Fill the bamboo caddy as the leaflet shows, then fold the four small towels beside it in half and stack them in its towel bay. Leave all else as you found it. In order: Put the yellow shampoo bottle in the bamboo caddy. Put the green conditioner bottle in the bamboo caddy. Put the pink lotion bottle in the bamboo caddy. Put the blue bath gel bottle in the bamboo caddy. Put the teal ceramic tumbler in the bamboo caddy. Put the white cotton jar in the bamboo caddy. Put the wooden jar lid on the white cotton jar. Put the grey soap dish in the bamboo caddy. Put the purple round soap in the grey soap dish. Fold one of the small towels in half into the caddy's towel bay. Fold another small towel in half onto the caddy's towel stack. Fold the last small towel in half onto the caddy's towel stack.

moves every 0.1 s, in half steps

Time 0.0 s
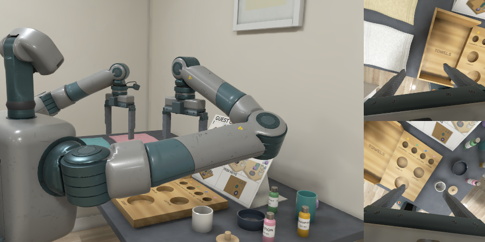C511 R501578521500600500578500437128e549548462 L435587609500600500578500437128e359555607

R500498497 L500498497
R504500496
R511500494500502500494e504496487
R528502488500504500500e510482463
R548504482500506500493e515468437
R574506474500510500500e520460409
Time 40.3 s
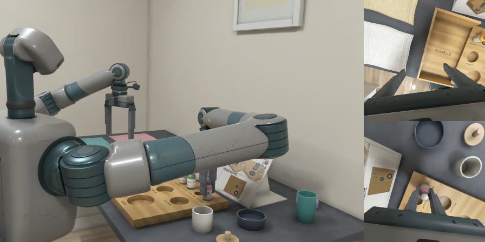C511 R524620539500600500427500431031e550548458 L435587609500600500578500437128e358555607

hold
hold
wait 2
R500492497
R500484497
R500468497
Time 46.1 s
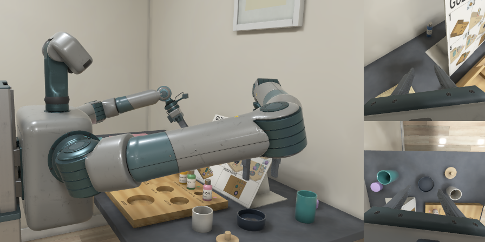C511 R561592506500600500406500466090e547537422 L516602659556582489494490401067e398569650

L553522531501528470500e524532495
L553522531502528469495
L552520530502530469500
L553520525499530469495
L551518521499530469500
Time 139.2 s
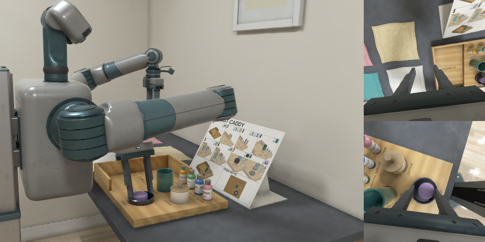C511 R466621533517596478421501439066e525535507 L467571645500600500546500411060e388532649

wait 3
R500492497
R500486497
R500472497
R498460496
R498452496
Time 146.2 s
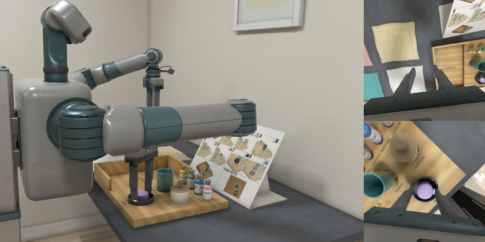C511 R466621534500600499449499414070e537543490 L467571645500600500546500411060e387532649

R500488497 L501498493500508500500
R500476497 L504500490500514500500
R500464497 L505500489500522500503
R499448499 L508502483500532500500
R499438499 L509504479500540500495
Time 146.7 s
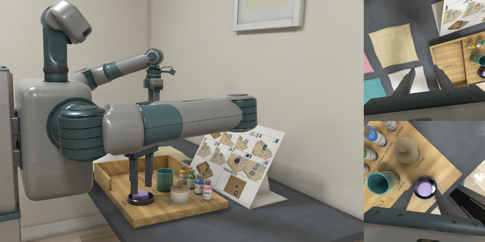C511 R466615534500600500449499414070e538539490 L468571643500600500533500406063e388532650

R497436500 L513506474500546500500
R496442504500496500503 L515506473500548500500
R496454507500492500500 L515504473500548500500
R496466510500488500497 L513504474500548500500
R496474510501484499500 L513504474500548500500
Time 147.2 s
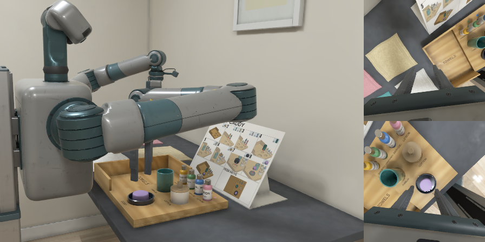C511 R466605536500600500453500412070e537532490 L471573639500600500500500400058e392533650

R496480510500484500497 L513504474500548500503
R496482513500482500500 L515504473500548500500
R495482514500484500497 L513504471500548500495
R495482514501482499500 L515506470500548500500
R495482514501484499500 L513506471500548500500e521498498
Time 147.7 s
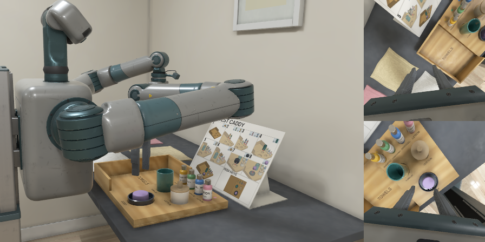C511 R465601539500600500465500406064e535530492 L474574633500600500466500406056e395534649

R495482514500484500500 L515506473500548500500e521498498
R495482514501484501500 L516504471500548500500e516490498
R495482514501482501500 L516504471500548500500e516492498
R495482514501482499497 L516504471500548500503
R495482514501482499500 L513504471500548500500
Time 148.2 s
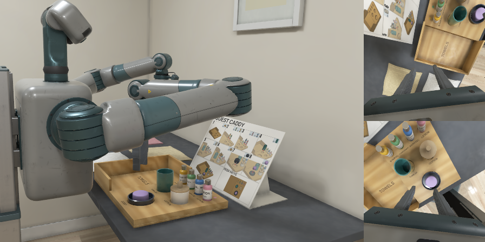C511 R464598543500600500476500403061e534528494 L478576628500600501436500423059e399532649

R495482517500484500500 L513506471500548500495
R496484516500484500500 L513506471499548499500
R496484516500484500497 L516506471499548499500
R495486517501484499500 L516504471500548500500
R495486517501482499500 L515506470500548500500
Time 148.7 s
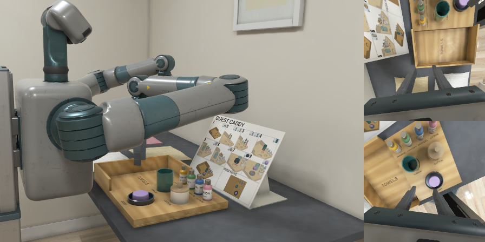C511 R464595547500600500488500401058e532527496 L481577623500600500414500450054e403533649

R493486519500482500500 L515506470500548500500
R495486517500482500500 L515508470500548500503
R493488519500484500500 L516506468500548500500
R496488518500484500497 L517508464500548500495
R495490520500482500500 L519508463500548500500e531498494
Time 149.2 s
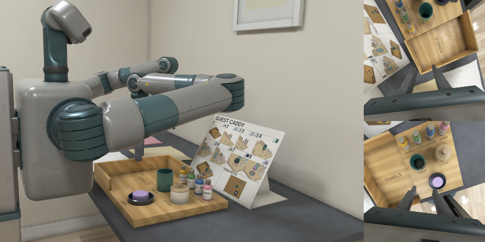C511 R463593551500600500500500400055e530526499 L484579617500600500402500482052e408534648

R495490520500482500500 L519510463500548500500e531500494
R493490521503482500500 L519508463500548500500
R493490521503482500500 L517510461500548500500
R493490521501482499500 L517510461500548500500
R493492521500482500503 L517510461500548500500
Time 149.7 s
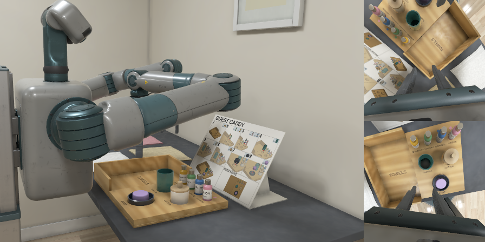C511 R462591556500600500513500401055e528526502 L488582609500600500401500517052e415535646

R493492521500482500500 L519508463500548500500
R495494523500482500497 L517510461500548500500
R496494521500482500497 L517510461500548500500
R495494523500482500500 L517510461500548500500
R495494523501482499497 L517510461499548499500
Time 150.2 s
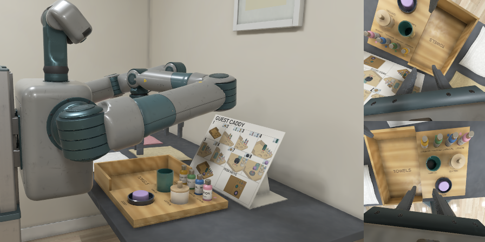C511 R461590561500600500526500403055e525527505 L492584602500600500413500549052e421536645

R494494524501482499500 L517510461499548499503
R495494523501482499500 L516510463500548500500e528504491
R495494523501482501500 L517510461500548500496
R495494523501482501500 L519510463500548500500
R495492523500482500500 L519510463500548500500
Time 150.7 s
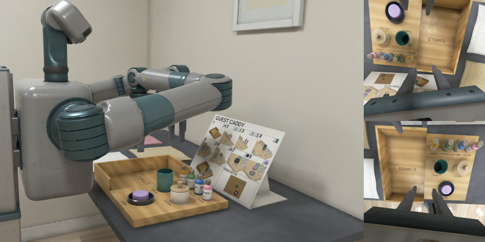C511 R460589566500600500538500408052e522527509 L496587595500600500435500576051e428537642

R495494520501484499503 L516508468500542500500
R493494516501486499500 L512506473500536500500
R496496510501490499497 L509502479500526500500
R497496506500494500500 L505502483500516500500
L503500489500508500500
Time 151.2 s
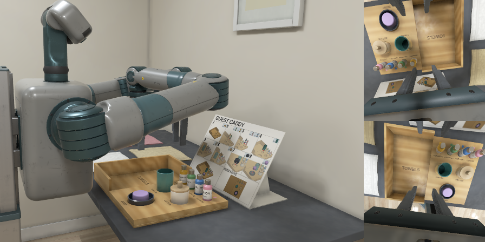C511 R459588569500600500546500411052e520527511 L498588591500600500452500588051e433539640

hold
R499498499
hold
R499498499500500500503
hold
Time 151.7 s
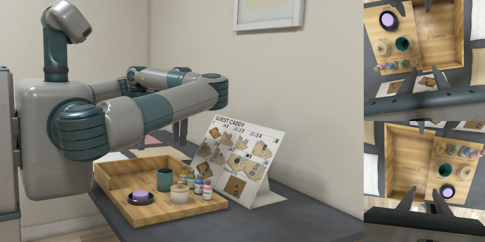C511 R459588570500600500546500411055e520527511 L498588590500600500453500588051e433539640

R500498497500500500497
hold
hold
hold
B499504500
B497512500
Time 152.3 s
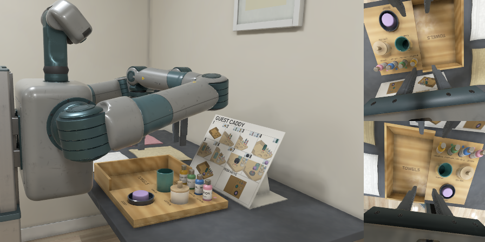C511 R459588570500600500546500411052e519527512 L498588590500600500453500588051e433539641

R497498500501500499503 L497498500 B495522500
B493531500
B491539500
R497500500500500500497 B489546500
B488552500
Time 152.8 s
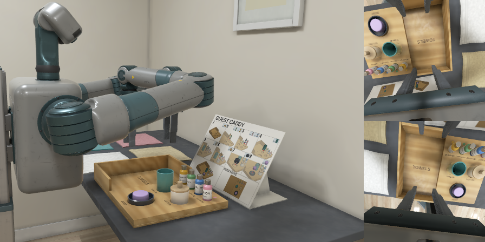C511 R448588583500600501546500411052e508527525 L486588604500600500453500588051e421539654

B487557500
B485562500
B484566500
B484568499
R497498497500500500503 B484569500
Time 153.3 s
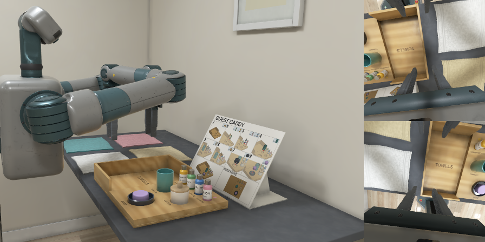C511 R425588609500600501546500411052e486527550 L464588629500600500453500588051e399539679

B484568500
R500498497500500500497 B485567500
B485564500
B486560500
B487555500
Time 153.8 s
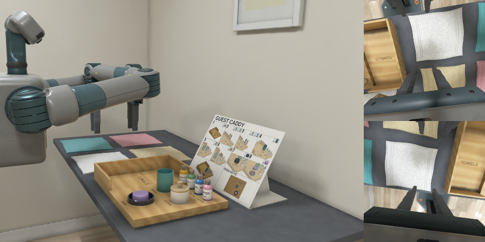C511 R404588633500600500546500411052e463527576 L443589653500600500453500588051e376539705

B489549500
B490542500
B492534500
R500498494500500500503 B494526500
B496517500
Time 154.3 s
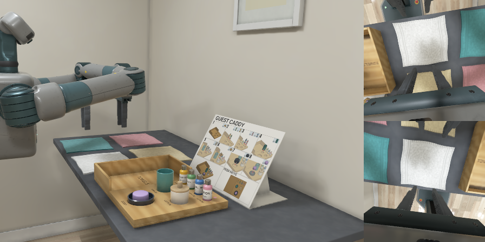C511 R388588651500600500546500411054e449527592 L427588672500600500453500588051e363539721

R501498496500500500497
hold
hold
hold
hold
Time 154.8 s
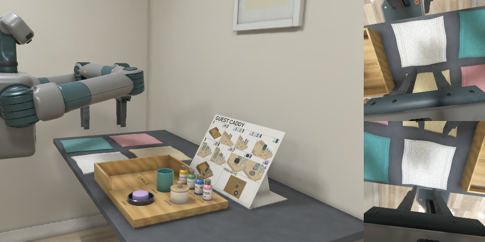C511 R388588652500600500546500411051e448527594 L427588672500600500454500589051e361539723

hold
hold
hold
hold
hold
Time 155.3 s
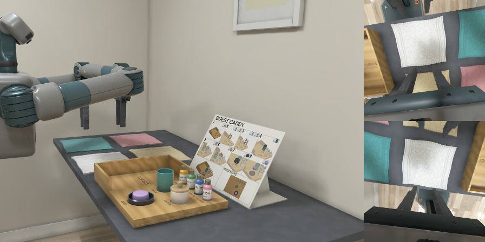C511 R387588653500600500546500411051e448527594 L426588673500600500453500589051e361539723

hold
R500506497 L499504499
R498514496 L498514496
R500532494 L500532494
R500548494 L500550494
R500572494 L500572494
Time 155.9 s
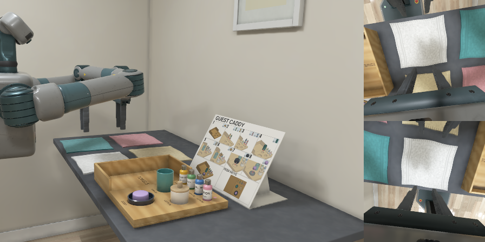C511 R387593652500600500546500411051e448530594 L426593673500600500453500589051e361541723

R500588494 L500588494
R500600492 L501600493
R501604493 L501604493
R501606493 L501604493
R500604492500498500504 L501602493501500499504
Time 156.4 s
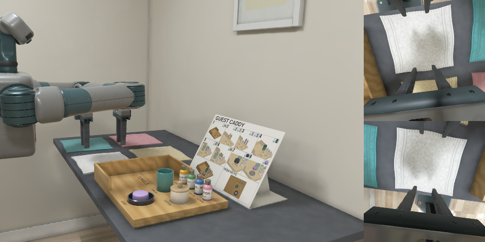C511 R388613652500600500546500411051e449542594 L427613672499600500453500589051e361553723

R498592493 L500590494e493548499
R498576493 L500576494500500497497e494536497
R500554494501500501497 L498554496
R500534497 L498534496
R500518497 L498518496500500500500
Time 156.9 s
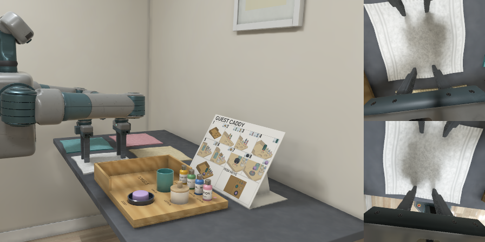C511 R388628651500600500546500411052e450551594 L427628671500600500453500589052e360560723

hold
hold
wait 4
R500500497 L500500497
R500504497500500497500 L500504497
R500508497 L500508497
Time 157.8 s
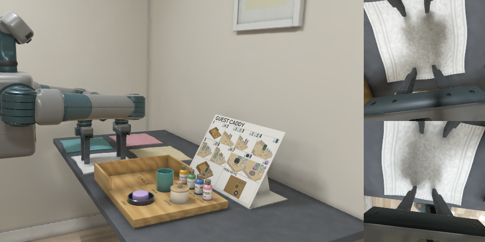C511 R388630651500600500546500411052e450552594 L427630671500600500453500589052e360561722

R499510499 L500510497
R499510499 L500510497
R500510497 L500510497
R500508497 L500508497
R500508497 L500508497
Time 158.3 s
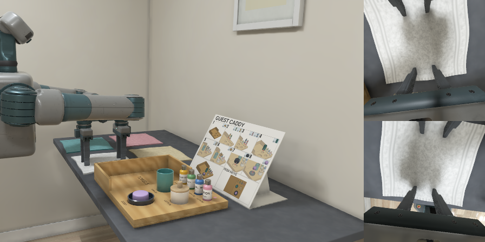C511 R388632651501600500546500411052e449553594 L427632671500600500453500589052e360562722

R500498497 L500498497
hold
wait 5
R500502497 L500502497
hold
R500504497
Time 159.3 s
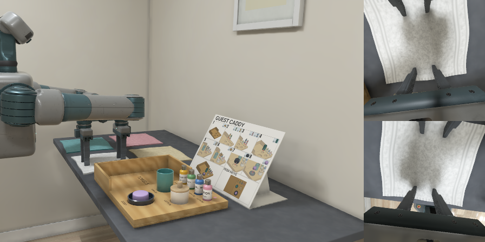C511 R388631651501600500546500411052e449553594 L427631671500600500453500589052e360562722

L500502497
L500504497
hold
hold
R500504497500500500495 L500504497500502500496
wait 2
L499504499500500500497
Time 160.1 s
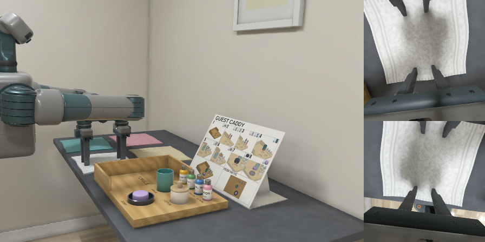C511 R388632651501600500546500411047e449553594 L427632671500600500454500589048e360562722

hold
hold
R500504497500500500495 L499502499500500500496
hold
R500504497500500500495 L499504499
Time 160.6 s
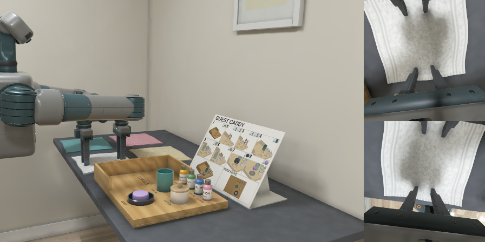C511 R388632651501600500546500411043e449553594 L427632671500600500454500589043e360562722

R500504497500500500497
R500504497500500500494 L499504499501500501495
hold
L499502499501500501497
L499504499500500500500
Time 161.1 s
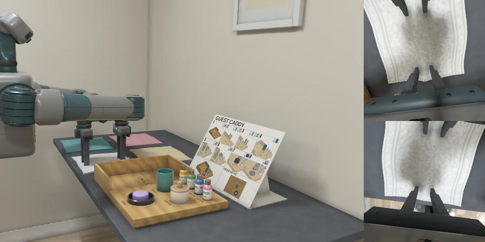C511 R388632651501600500546500411038e449553594 L427632671500600500454500589036e360562722

hold
hold
R499498499 L499498499
hold
L500498497500500500504
R500500497500500500497
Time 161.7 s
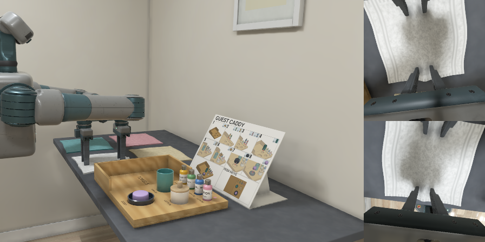C511 R388631651501600500546500411038e449553594 L427631671500600500454500589037e360562722

R500500497500500500496
L499500499500500500497
R500500497500500500503
hold
R499502499 L499502499
R499504499 L499504499
hold
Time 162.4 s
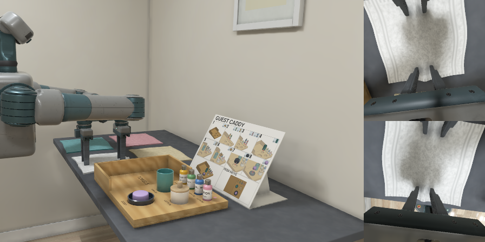C511 R388632651501600500546500411037e449553594 L427632671500600500454500589037e360562722

hold
R500504497500500500490 L499504499501500501490
R500504497500500500490 L499504499501500501490
R500502497500500500490 L500504497501500501490
R500502497500500500490 L500504497500500500490
R499504499500500500491 L499504499500500500490
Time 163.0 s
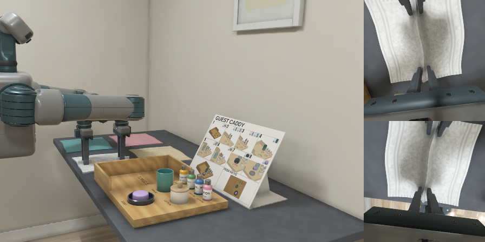C511 R388632651501600500546500411018e449553594 L427632671500600500454500589018e360562722

R499504499500500500491 L499504499500500500491
R499504499500500500492 L499504499500500500493
L499504499500500500495
hold
hold
R500502497
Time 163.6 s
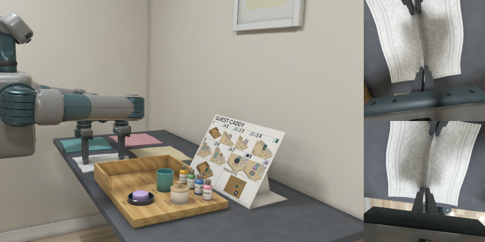C511 R388632651501600500546500411008e449553594 L427632671500600500454500589005e360562722

L499502499
R500504497 L499502499501500501490
L499504499
hold
hold
hold
L499502499
hold
L499504499
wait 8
L499502499
hold
L499504499
hold
R500502497
hold
R500504497
L499502499
hold
L499504499
hold
hold
hold
hold
hold
L499502499
hold
L499504499
hold
hold
L499502499
hold
L499504499
hold
hold
R500502497
hold
hold
R500504497
hold
hold
R500498497 L499498499
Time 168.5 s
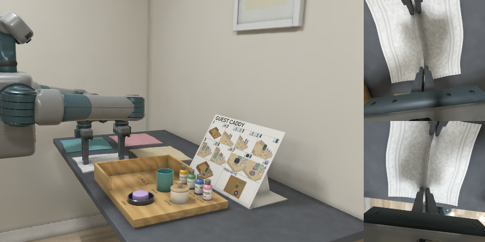C511 R388632651501600500546500411008e449553594 L427632671500600500454500589004e360562722

R500490497 L499490499
R500476497 L499476499
R499460499500500500495 L499460499
R497442497 L499440499
R498428496 L499426499
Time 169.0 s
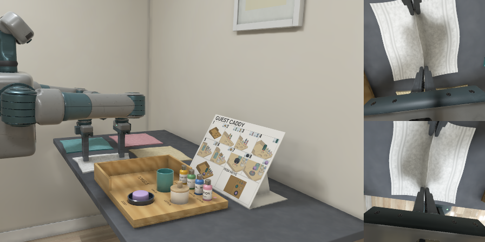C511 R388626651501600500546500411004e450550594 L427627671500600500454500589004e360560722

R500418497 L499416499
R501416496 L500414497500498500500
R501414496 L503414497
R501414496 L504414496
R506414494 L504414496
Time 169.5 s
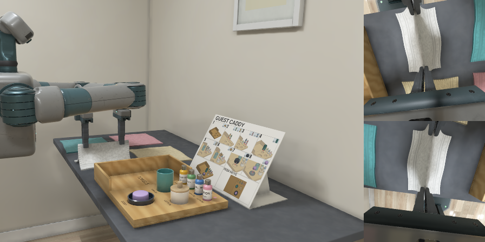C511 R388609650501600500546500411004e450540593 L427609671500600500453500588004e361551723

R510416493 L508416494
R517418488 L515418490
R524424484 L525424482e532456484
R537436472 L539434473e545458476
R550450465 L551450463e554454469
